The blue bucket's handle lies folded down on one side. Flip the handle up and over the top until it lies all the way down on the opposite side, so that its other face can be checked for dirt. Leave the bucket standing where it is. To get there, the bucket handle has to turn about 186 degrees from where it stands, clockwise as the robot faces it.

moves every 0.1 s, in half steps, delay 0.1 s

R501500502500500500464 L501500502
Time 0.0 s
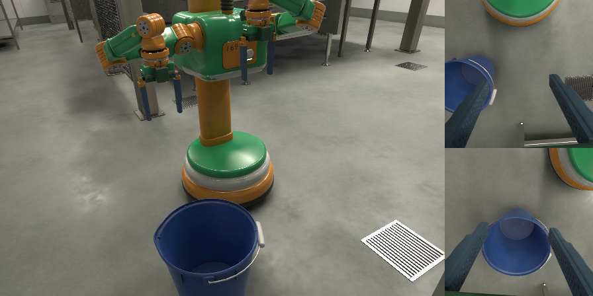C531 R456590446500600500587499549080e419552472 L524572471501600501587498548080e565535492

R502508492494500499500 L505500504
R503520479487498499500 L513500509
R507534465479496497500 L526498515e528488515
R510546451469494496500 L540496522e546476528
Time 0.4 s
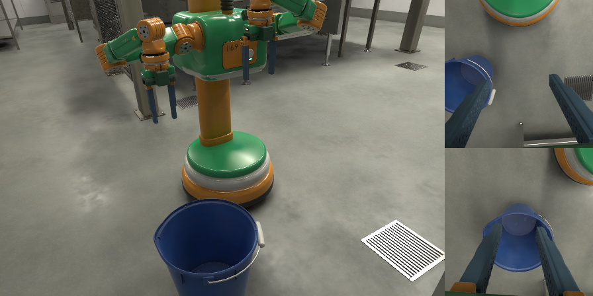C531 R457593442501600494587502550044e419553472 L526572472501600501587498548080e566536492

R510550444464496494500 L555496532e559472541
R510546444462496496500 L568500538e566472553
R510542444460498497500 L580502542e570474567
R509538443460500499500 L589502544e569478580
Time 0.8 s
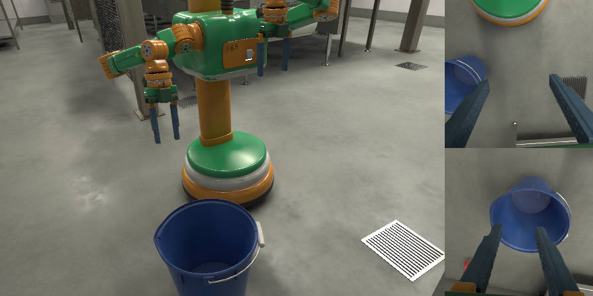C531 R459604430506595470585511551044e417561477 L538572479501600500587499548080e578530501

R509536443461500501500 L596502548e564484592
R510532444461500501500 L601500552e558498596
R510526449460502504500 L598500552e546508592
R511520453461504505500 L588500546e532512581
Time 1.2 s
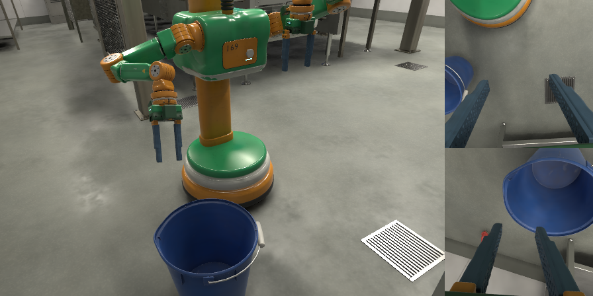C531 R461612418505583445585525545044e417564481 L559573489500600500587500548080e593528521

R514516458462504507500 L573500542
R512512462463506509500e517512471 L559498538
R510504468464506511500e525548487 L545498531
R516498473466506514500e534578502 L532500520
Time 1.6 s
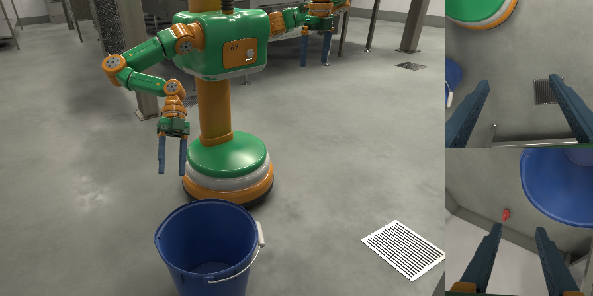C531 R463616409497565424585542533044e419565476 L573572498500600500587500548080e598532537

R521494480468508517500e548588505 L518500510
R527490486471510521500e558580502 L509500504
R531484493474510523500e563568499
R534478498476508526500
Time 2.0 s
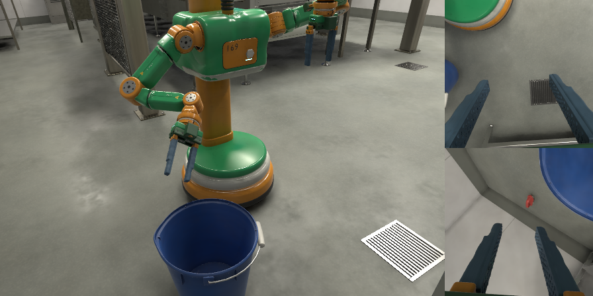C531 R468614405484545412579559516044e429582476 L577572499501600501587499548080e599533541

R539474502481508531500
R546470502484508531500 L498500501
R553468502487506532500
R559464503489504535500
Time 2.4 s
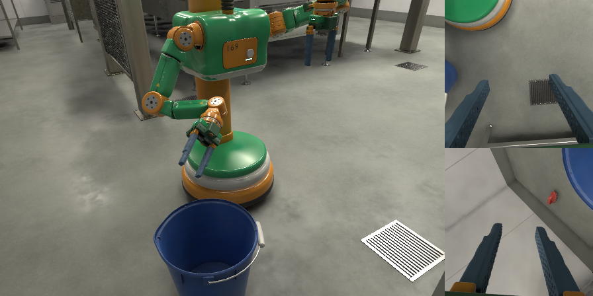C531 R477608405469528409564577502044e445593474 L577572499501600501587498549080e599533540

R563460503492504536500e585518492
R568460503496502535500e589516503
R573456504499500536500e589510510
R577452502499498536500e589504515
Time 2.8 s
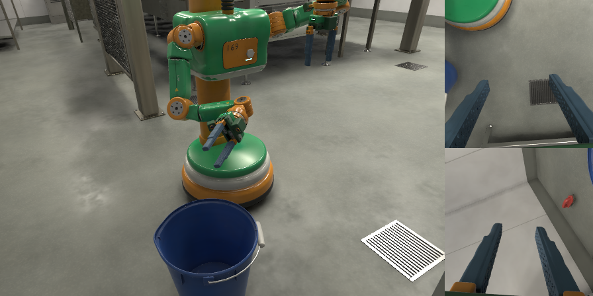C531 R491600406461514409541591496044e464597473 L577572499501600501587498548080e599533540

R582452499499496536500e587492507
R586456494502496537500
R587460493503494536500
R588464494505492535500
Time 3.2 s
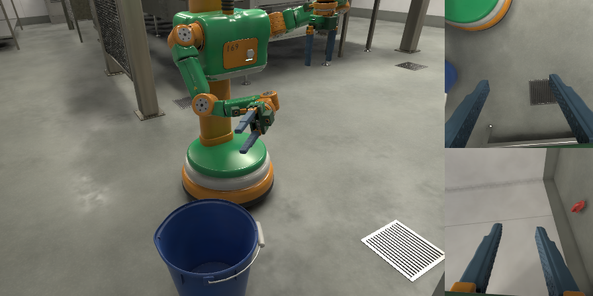C531 R510589405459503409514599496044e484595474 L577572499501600501587498548080e599533540

R578470493506492529500
R564478493507494522500
R539488495505496511500
R514498496502496503500
